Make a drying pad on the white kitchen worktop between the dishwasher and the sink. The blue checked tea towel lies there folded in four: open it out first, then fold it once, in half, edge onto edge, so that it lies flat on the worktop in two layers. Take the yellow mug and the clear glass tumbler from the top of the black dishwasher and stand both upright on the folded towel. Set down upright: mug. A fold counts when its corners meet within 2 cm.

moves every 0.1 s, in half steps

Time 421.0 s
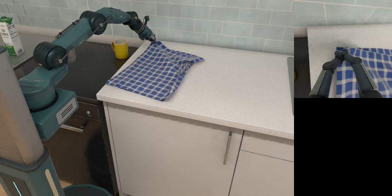C536 R502646597550573547583476450000t500506620i510488617m490507626e439593525

R501526504
R503524501
R502522499
R500512500
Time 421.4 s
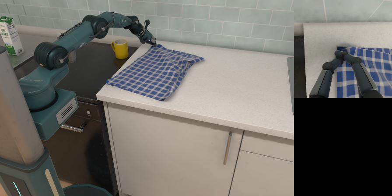C536 R502651598550573547583476450000t500506620i510488617m490507626e440597526

R499504498
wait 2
Rt500519485i500492494m500471483
Rt500511490i500500498m500480488
Rt500493500i500515504m500498495
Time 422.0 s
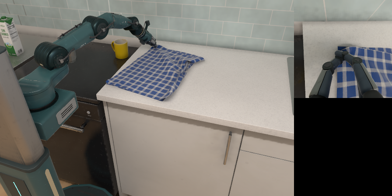C536 R502652598550573547583476450000t500506619i510490617m490508626e440598526

Rt500477502i500527505m500510497
Rt500475504i500524506m500511498
Rt500474504i500520505m500512499
Rt500487502i500515503m500506500
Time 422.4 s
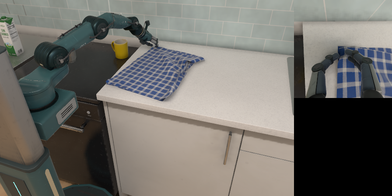C536 R502652598550573547583476450020t500481622i510512622m490519623e440598526

Rt500497500m500502500
Rm500499500
hold
hold
hold
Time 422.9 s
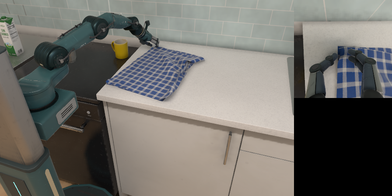C536 R502652598550573547583476450023t500481622i510518623m490519623e440598526

R495476491t500491500i500509500m500509500
R493454481501500502500t500483500i500517500m500517500
R507444463506500504500t500478500i500522500m500522500
R530446445510502509500m500516500
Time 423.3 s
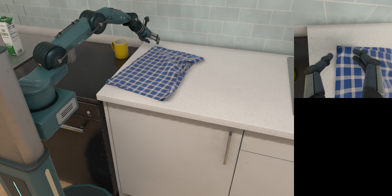C536 R502645595549572549584478450052t500466622i510532623m490533623e439589524

R552456435513504512500
R564468433514502514500
R568474431516502513500
R570476430515504511500
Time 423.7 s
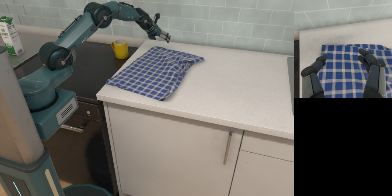C536 R513638583544572554584489446069t500458622i510541623m490541623e448580513

R568480431514504509500
R568484431513504506500
R568492431510506503500
R568498431508508499500
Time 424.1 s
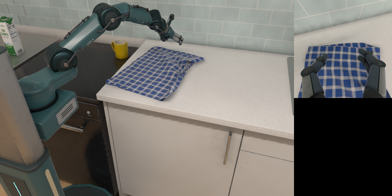C536 R529634567543568560582499442070t500457622i510542623m490541623e458580503

R568500431507508497500
R568500431507508495500
R564502433507508495500
R559502437505508496500
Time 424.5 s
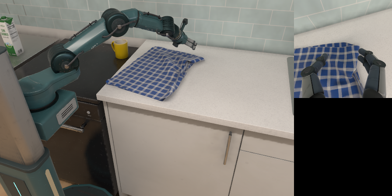C536 R544634553548564560578500438070t500457622i510542623m490541623e466583495

R549502449505506496500
R536500460503506497500
R517498478
R503498492
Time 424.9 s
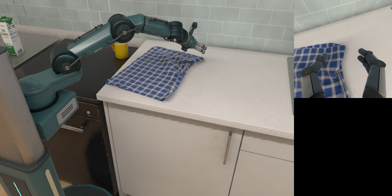C536 R553635544551562559576500435070t500457622i510542623m490541623e471586491

hold
hold
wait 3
R496496500
hold
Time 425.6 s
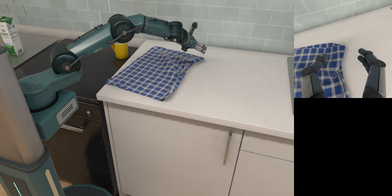C536 R553635544551562559576500435070t500457622i510542623m490541623e471586491

R496498500
hold
hold
R483506485487504501500t500507500i500495500m500495500
R469514469473508502500
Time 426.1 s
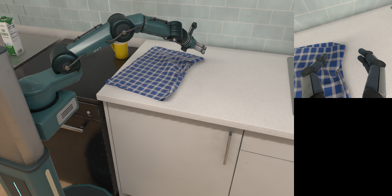C536 R552635543552564557575498434068t500459622i510541623m490541623e470585491

R460516462465510505500t500505500i500495500m500495500
R460516462465510505500i500495500m500495500
R462520461465510505500i500495500m500495500
R464524462465510505500t500501500i500495500m500496500
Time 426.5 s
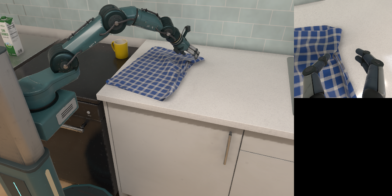C536 R544640535553577536571484431057t500463622i510535623m490534623e463578494

R471538470473508502500t500503500i500498500m500498500
R482550481483506500500t500513499i500492499m500492499
R492550490492504501500t500503500i500498500m500498500
R498536494i500501500m500501500
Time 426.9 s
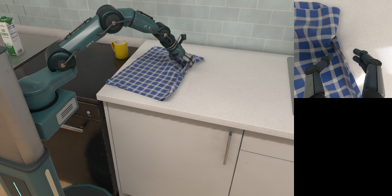C536 R540649531553582523568475431043t500471622i510529623m490529623e461580497

R499518496
R497506499i500502500m500502500
R497500499
hold
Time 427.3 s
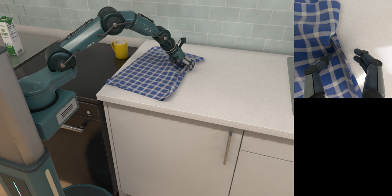C536 R540652531553582522568475431049t500468622i510532623m490532623e462581497

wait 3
R499498498
hold
hold
R510498498503498497500
R520500501504498494500
R526500501506498493500
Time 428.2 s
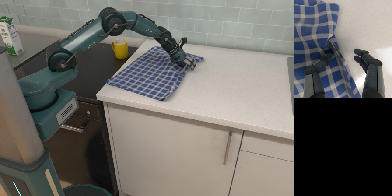C536 R541652531554581524568475431049t500468622i510532623m490532623e463582497

R524500501506498493500
R524500501505498492500
R524500501507498491500
R524498501508498493500
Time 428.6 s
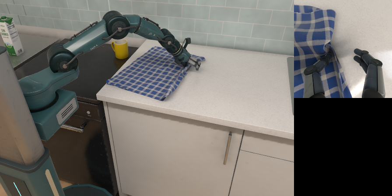C536 R548652532558576528567474431050t500467622i510532623m490532623e466585495

R522498500506498493500
R513500499
hold
hold
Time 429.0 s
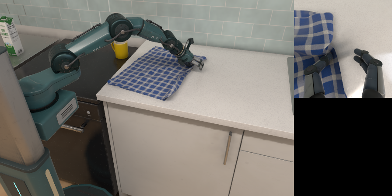C536 R551652532560574531567474431050t500467622i510532623m490532623e468587494

hold
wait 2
R496498501
hold
hold
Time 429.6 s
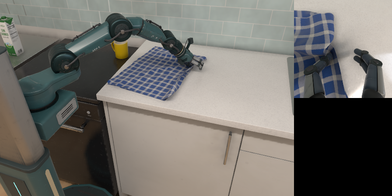C536 R551652533560574531567474431050t500467622i510532623m490532623e468587495

hold
hold
R492480495502500499500t500501500i500499500m500499500
R487460494504500500500t500509499i500494500m500494500
R492452497513500501500t500503500i500497500m500497500e491472488
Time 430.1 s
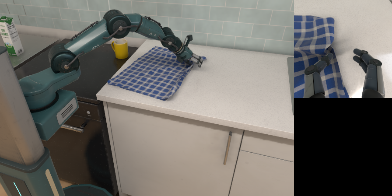C536 R550647532560573533567476430043t500472622i510529623m490529623e467583494

R501456502523502504500t500508499i500494499m500494499
R507462506530504506500t500517495i500486497m500486497
R512468510534504504500t500504500i500497500m500497500
R518478519528504494500t500494501i500503501m500503501
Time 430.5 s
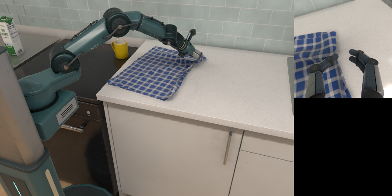C536 R551641534559568544566491425023t500482619i510520621m490521621e467581490

R525488525516504481500t500490503
R524500534504506473500
R524508534496508467500
R524512534492508467500
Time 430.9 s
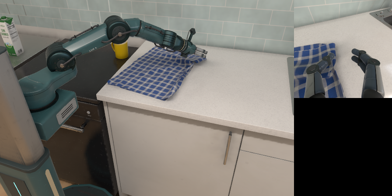C536 R558640541573552544560482422039t500473622i510526623m490526623e466589496

R522516530492508467500
R516522520495506476500
R506524510497504486500
R503516501499502492500
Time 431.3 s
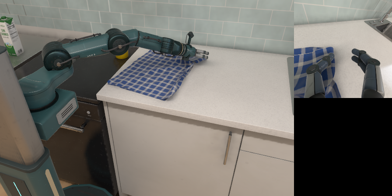C536 R561645545581543540554471421039t500473622i510526623m490527623e464604501

hold
hold
R497498499
hold
R497504499503500501500
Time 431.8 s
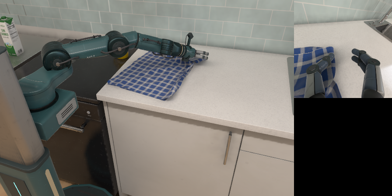C536 R561645545582542540554470421039t500473622i510526623m490527623e463607501

R497512497503500503500
R495516498503500503500
R494516496503500503500
R496514500503500503500
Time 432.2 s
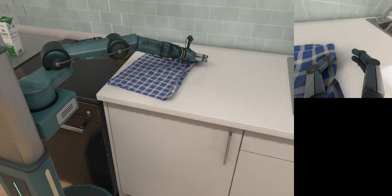C536 R560649545581543541554474420039t500473622i510526623m490527623e463609501

R498514501
R501516502503500501500
R503514503
R503514503
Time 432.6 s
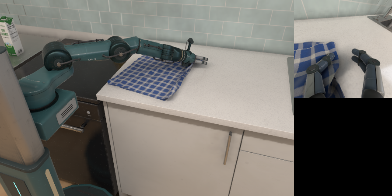C536 R561653546580543541554475420039t500473622i510526623m490527623e464612501

R504512505
R505508509
R508504510
R509502512
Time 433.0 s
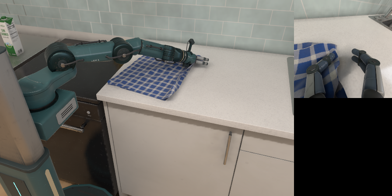C536 R562654548580543541554475420039t500473622i510526623m490527623e466614501

R509502512t500499500
R509502513
R509502512t500498500
hold
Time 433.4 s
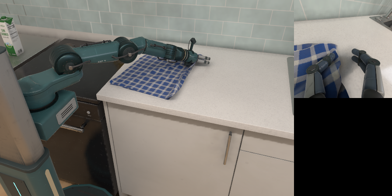C536 R565654551581543541554475420038t500474622i510526623m490527623e471613500

Rt500497500
hold
hold
Rt500496501
R497488499t500487500i500509500m500508500
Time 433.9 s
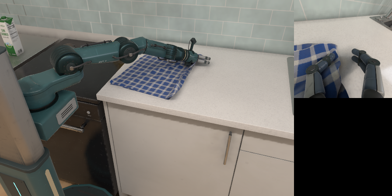C536 R565654551580543541554475420038t500474622i510526623m490527623e472613499

R495466498t500483500i500510500m500510500
R492448495500498504500t500485500
R484440487503494514500t500497500
R477440474506490521500t500503500
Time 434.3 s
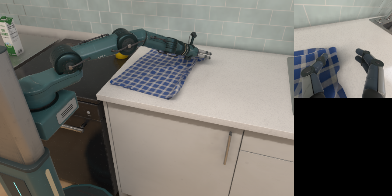C536 R564646550578546543557478421063t500458622i510536623m490536623e472601498

R469446469506486528500
R466454468505484530500
R467460470504486533500
R473468474502490527500
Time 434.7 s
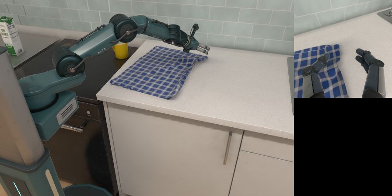C536 R558636544562558553567495426060t500462622i510536623m490536623e473586490

R483484485501494515500
R493494494
hold
hold
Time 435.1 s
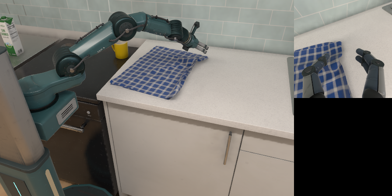C536 R556634543557562555570500428060t500462622i510536623m490536623e473584489

R493502503499514496500t500494500i500507500m500506500
R486506508497528493500
R481506512496532491500i500505500m500505500
R483506513498530490500
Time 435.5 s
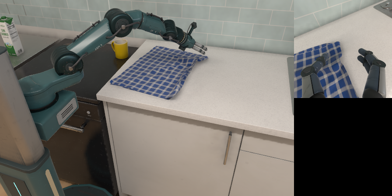C536 R554635544567560544558496418070t500457622i510542623m490541623e467582494

R483508513499530492500
R482508509499532492500
R482506505496534491500
R484506504496536489500
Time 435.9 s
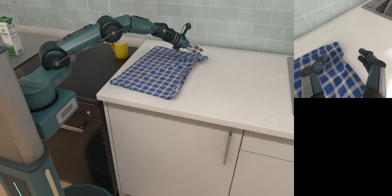C536 R551637547578556528539492408072t500456622i510542623m490542623e456594505

R487506505498538488500
R488508507498536488500
R487510509498536490500
R488514509498534490500e501540532
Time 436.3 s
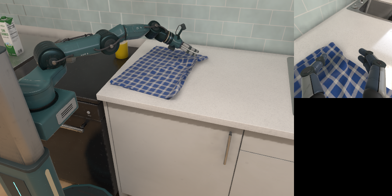C536 R549639548585551509517489402072t500456622i510542623m490542623e452610513

R490522506499526492500e507522525
R494530500498514494500e504514511
R497522497499506498500
R497510499
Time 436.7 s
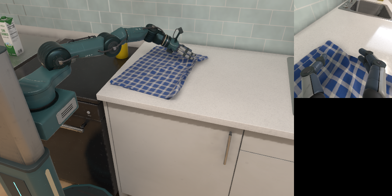C536 R548644549588547494500487401072t500456622i510542623m490542623e453614516

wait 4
R499498496
hold
R499498496
hold
hold
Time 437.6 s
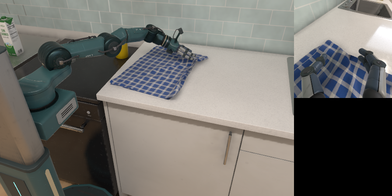C536 R548644549588547494500488401072t500456622i510542623m490542623e453614516

R497510499
R496522500
R495526498
R499526496502500499500
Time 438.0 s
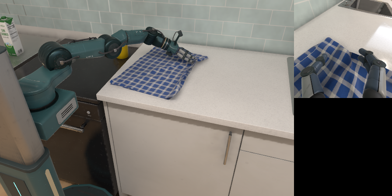C536 R547647550588547494500488401072t500456622i510542623m490542623e453616516

R502524495
R504526494
R502522495
R502518495
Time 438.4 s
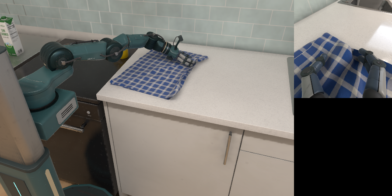C536 R548653549588547494500488401072t500456622i510542623m490542623e454620515

hold
R499502498
hold
hold
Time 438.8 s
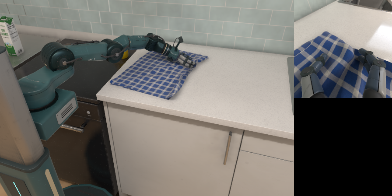C536 R548655549588547495500488401072t500456622i510542623m490542623e455620515

hold
hold
R499502496
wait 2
R499502498t500498500i500503500m500503500
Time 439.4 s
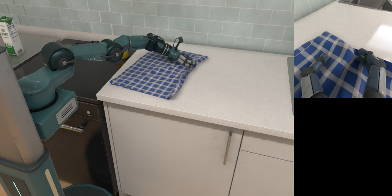C536 R548655549588547495500489401072t500456622i510542623m490543623e454620515

R500504500t500488500i500511500m500513500
R501504502500500500500t500485500i500514500m500518499
Rt500484499m500517499
R501504502t500487498m500505500
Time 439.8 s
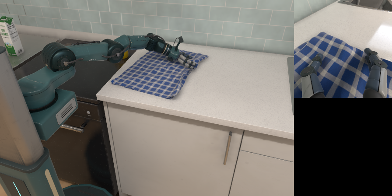C536 R549655549588547495500490401100t500444622i510556623m490561622e455620515

R501506502500500500500t500492498m500498500
R501506502
R500506500t500497499
R500506500m500499500
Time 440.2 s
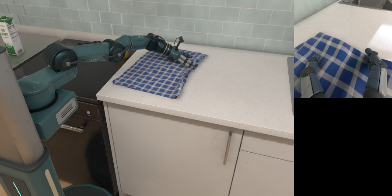C536 R549655550589546496500491400103t500439621i510556623m490557623e457620515

R500506500499500503500t500499500
hold
Rt500501500
Rt500501501
Rt500501501m500499501
Rt500502501
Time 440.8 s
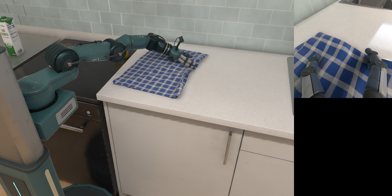C536 R549655551588547496500492400102t500440622i510556623m490558623e458620514

hold
R500502494
R498482490496498501500t500502500
R499460485497494503500m500498500
R499448481498484507500m500499500
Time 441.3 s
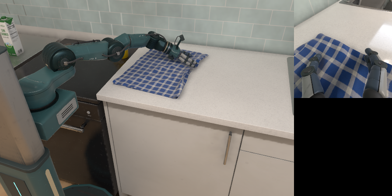C536 R549651550588548498502491400100t500442622i510556623m490556623e455618515

R503452473500474511500
R507460467500466511500m500501500
R509468467501464513500
R512472470499464515500
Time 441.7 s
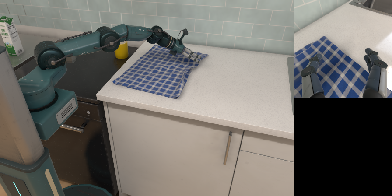C536 R550644546583554514522491403099t500443622i510557623m490556623e454602508

R513472472499466515500
R511476472501470513500
R508480476500474511500
R506482476500474511500
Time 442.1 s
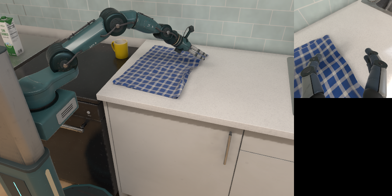C536 R552639541573561532544494410099t500443622i510557623m490557623e464581497

R506480476500472511500
R505478474501470513500
R501482485502476510500
R494492496502486506500
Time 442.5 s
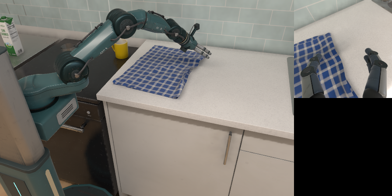C536 R555634535560567545561498421099t500443622i510557623m490557623e473579482

hold
R496500501
hold
Rt500501500i500499500
